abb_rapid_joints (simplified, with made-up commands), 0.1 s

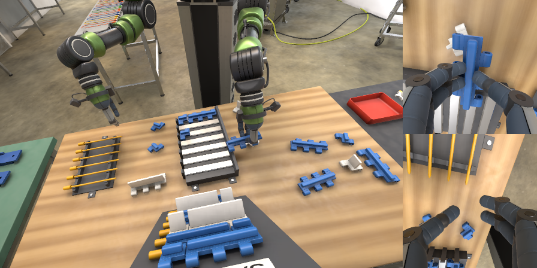R joints 0 -6 105 26 -75 131, 457 -183 122, -6 -7 -100, -68 -73 9, 27, tips 0 -22 145, 12 21 146, -12 21 146. L joints 9 -18 110 -16 -60 -153, 385 292 91, -7 -3 -100, 84 53 -8, 6, tips 0 11 145, 12 -12 146, -12 -12 146. Torso joints 793. Base. Camera 778 328 576, -57 -29 -77, -35 93 -10
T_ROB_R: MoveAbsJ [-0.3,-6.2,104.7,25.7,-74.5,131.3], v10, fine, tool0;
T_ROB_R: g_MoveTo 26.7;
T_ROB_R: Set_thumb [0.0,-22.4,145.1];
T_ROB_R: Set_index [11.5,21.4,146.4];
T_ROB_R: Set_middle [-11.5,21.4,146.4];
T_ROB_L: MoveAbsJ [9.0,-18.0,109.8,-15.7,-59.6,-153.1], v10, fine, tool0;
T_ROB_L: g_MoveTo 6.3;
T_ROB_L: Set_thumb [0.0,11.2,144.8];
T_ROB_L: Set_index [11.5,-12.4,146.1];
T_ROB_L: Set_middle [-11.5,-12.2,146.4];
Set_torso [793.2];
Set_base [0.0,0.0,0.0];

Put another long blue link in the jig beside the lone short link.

T_ROB_R: MoveAbsJ [-0.3,-6.1,104.6,25.7,-74.5,131.3], v10, fine, tool0;
T_ROB_R: g_MoveTo 26.5;
T_ROB_R: Set_thumb [0.0,-22.4,145.0];
T_ROB_R: Set_index [11.5,20.8,145.8];
T_ROB_R: Set_middle [-11.5,20.8,145.8];
T_ROB_L: MoveAbsJ [-5.0,-20.5,112.1,-22.1,-64.1,-139.2], v600, fine, tool0;
T_ROB_L: g_MoveTo 0.0;
T_ROB_L: Set_thumb [0.0,-8.8,134.8];
T_ROB_L: Set_index [11.5,2.5,139.7];
T_ROB_L: Set_middle [-11.5,4.7,139.4];
Set_base [0.1,0.2,0.0];
